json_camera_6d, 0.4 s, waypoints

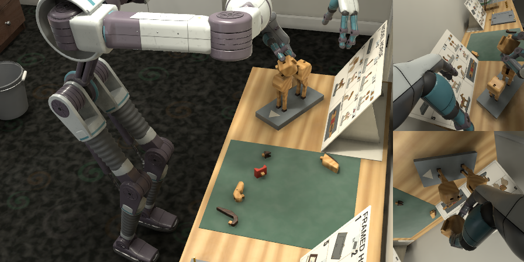R 294 -226 1819, 26 76 -60, 61 35 71, 28, tips 21 23 153, 22 89 155, 9 55 79. L 473 -338 1905, -16 74 65, -29 -66 69, 119, tips 21 14 152, 30 -130 154, 6 -130 154. Camera 1290, -7 -75 -66
{"right": {"position": [0.294, -0.226, 1.819], "rotation": [-0.746, 0.552, 0.372, 0.611, 0.346, 0.712], "gripper": 0.028, "thumb": [0.021, 0.023, 0.153], "index": [0.022, 0.089, 0.155], "middle": [0.009, 0.055, 0.079]}, "left": {"position": [0.473, -0.338, 1.905], "rotation": [-0.944, 0.080, -0.320, -0.289, -0.664, 0.689], "gripper": 0.119, "thumb": [0.021, 0.014, 0.152], "index": [0.030, -0.130, 0.154], "middle": [0.006, -0.130, 0.154]}}

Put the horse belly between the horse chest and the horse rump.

{"right": {"position": [0.295, -0.255, 1.851], "rotation": [-0.781, 0.622, -0.053, 0.360, 0.519, 0.775], "gripper": 0.013, "thumb": [0.023, 0.048, 0.148], "index": [0.025, 0.066, 0.149], "middle": [0.009, 0.055, 0.079]}, "left": {"position": [0.473, -0.338, 1.905], "rotation": [-0.944, 0.080, -0.320, -0.290, -0.664, 0.689], "gripper": 0.119, "thumb": [0.021, 0.013, 0.152], "index": [0.030, -0.130, 0.154], "middle": [0.006, -0.130, 0.154]}}
